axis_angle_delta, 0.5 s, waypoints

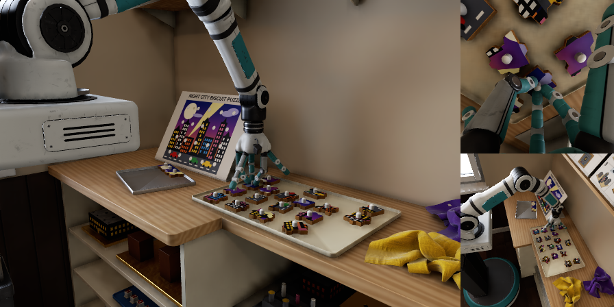R 646 166 29, 0 0 -100, -2 100 0, 9, tips 0 -12 147, 111 -36 131, 8 10 147, -8 10 147, -111 -36 131. Base. Camera -81 -649 371, 60 77 -23, 79 -62 0

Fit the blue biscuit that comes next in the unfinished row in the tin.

position: -2.5 0.1 3.5; gripper: 0.0; thumb: 0.0 0.7 -0.5; index: -1.0 0.3 0.9; middle: -0.3 -0.5 -0.4; ring: 0.3 -0.5 -0.4; little: 1.0 0.4 0.9
base: 0.0 -0.1 0.0
